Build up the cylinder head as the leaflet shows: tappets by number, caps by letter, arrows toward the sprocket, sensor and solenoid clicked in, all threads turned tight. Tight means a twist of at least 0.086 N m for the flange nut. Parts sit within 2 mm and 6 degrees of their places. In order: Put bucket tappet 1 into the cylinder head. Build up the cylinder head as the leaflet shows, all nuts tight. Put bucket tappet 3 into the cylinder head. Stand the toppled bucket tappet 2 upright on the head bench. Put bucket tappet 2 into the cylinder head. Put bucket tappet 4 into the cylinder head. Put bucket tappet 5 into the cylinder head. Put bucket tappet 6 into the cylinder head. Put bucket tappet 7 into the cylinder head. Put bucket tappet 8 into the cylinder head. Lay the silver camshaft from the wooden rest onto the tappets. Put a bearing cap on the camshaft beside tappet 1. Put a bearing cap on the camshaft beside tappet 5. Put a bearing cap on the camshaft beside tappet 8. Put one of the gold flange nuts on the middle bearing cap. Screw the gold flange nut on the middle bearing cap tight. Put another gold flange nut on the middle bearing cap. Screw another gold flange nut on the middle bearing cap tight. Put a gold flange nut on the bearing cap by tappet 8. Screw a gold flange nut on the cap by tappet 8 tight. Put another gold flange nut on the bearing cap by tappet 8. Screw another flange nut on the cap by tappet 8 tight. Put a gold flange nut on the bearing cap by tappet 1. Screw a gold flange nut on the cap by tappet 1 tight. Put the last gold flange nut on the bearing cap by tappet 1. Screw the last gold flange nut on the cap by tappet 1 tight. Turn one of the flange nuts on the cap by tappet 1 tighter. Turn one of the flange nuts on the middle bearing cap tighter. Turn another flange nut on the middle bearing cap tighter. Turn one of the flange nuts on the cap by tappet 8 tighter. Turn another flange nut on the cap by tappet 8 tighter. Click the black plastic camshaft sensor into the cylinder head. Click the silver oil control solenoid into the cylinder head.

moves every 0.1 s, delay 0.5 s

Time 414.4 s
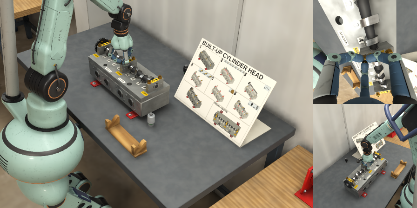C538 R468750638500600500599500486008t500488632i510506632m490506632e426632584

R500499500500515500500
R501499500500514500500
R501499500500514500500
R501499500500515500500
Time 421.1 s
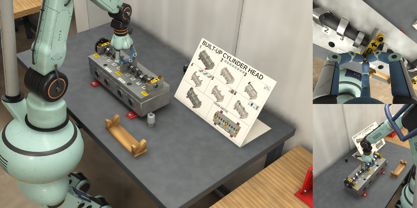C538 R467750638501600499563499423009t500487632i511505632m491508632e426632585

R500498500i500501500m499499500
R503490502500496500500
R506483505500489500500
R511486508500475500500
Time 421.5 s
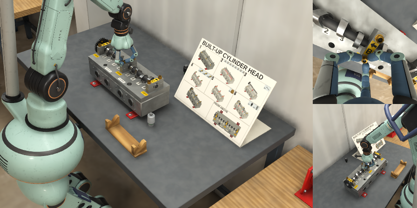C538 R468750639501600499563499422020t500482632i516508632m486510633e426632585

R515493511500461500500
R515499513500456500500
R515501513500456500500
R514504511500463500500
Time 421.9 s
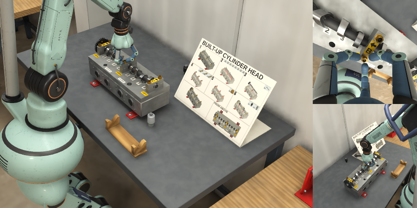C538 R469746640501600499569499427022t500481632i516510632m484510633e426632584

R512507510500474500500
R508506506500486499500
hold
hold
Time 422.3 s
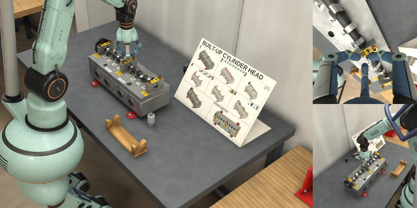C538 R476744645500600500598500482022t500481632i516510632m484510633e429634588

hold
R499507499m501499500
R499512499t500504498i496497497m505497497
R500509499t500505500i497498500m504498500
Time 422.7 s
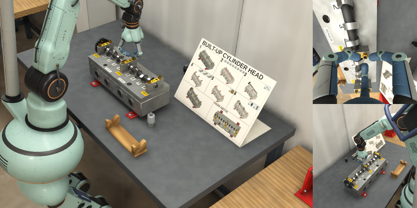C538 R479746648501600500600499507022t500481632i516510632m484510633e432636591

Ri497498501m504498501
Rt500503502i498499502m503498502
Rt500503501i497498501m504498501
Rt500504500i496497500m505497500
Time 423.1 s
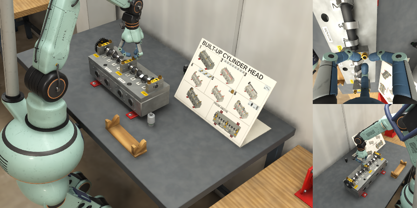C538 R479749647501600500600499507020t500481632i516509632m485509632e433637592

Rt500501499i499499499m502499499
Rt500508494i489494491m511493490
Rt500515488i480489481m520488480
Rt500519485i476486476m524486474
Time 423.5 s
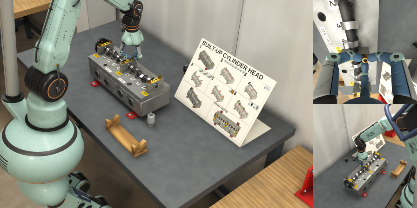C538 R479750647501600500600499507012t500486633i513508633m489507633e433637592

R500500500500502500500t500518486
R500500501500507500500m523486476
R500500501500513500500
R500500501500516500500
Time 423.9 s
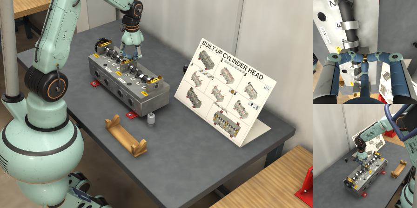C538 R479750647501600500600499507008t500488632i511506632m491505632e433637592

R500500500500516500500
R500500500501516500500
R500500501500516500500
R500500501500516500500
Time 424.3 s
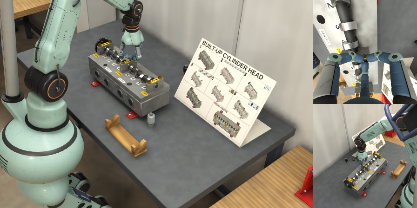C538 R479750647501600500600499496008t500488632i511506632m491506632e433637592

R500500501500516500500
R500500500500516500500
R500500500500516500500
R500500500500516500500
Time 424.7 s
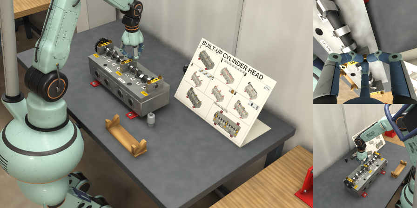C538 R479750647501600500596499472008t500488632i511506632m491506632e433637592

R501500500500516500500
R501500500500516500500
R501500500500516500500
R501500501500517500500
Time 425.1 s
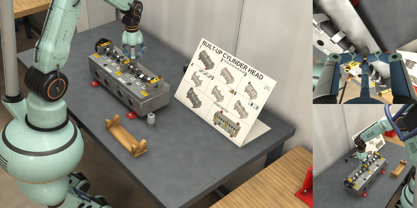C538 R479750647501600500586499449008t500488632i512506632m491506632e433637592

R501500501501516500500
R501500500501510500500
Rt500518485i474488476
hold
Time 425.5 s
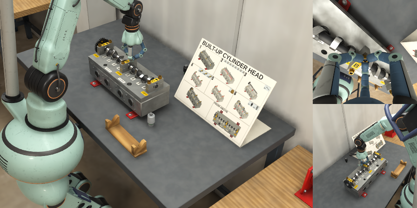C538 R479750647501600499572499430008t500488632i512506632m491506632e433637592

hold
Rt500510493i485494490m513491489
Rt500500501i499500500m501500500
Rt500498500i501501500m498501500
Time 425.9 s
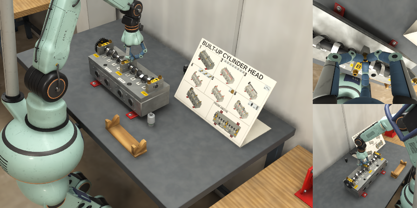C538 R478750647501600500561500421008t500488632i513506632m492506633e433637592

Rt500495500i504502500m496502500
Rt500494499i505504500m493503499
Rt500494499m493503499
Rt500498500i501502500m495502500
Rm498500500
R501494498
